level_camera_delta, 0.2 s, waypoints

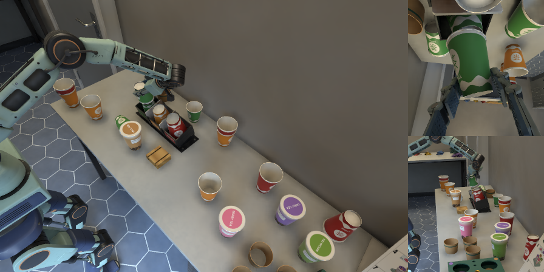R -243 706 838, -62 63 47, -41 25 -88, 53. Base. Camera 915, 5 78 63, 100 -6 0

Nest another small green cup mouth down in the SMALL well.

R507532505500504500499 B500500500
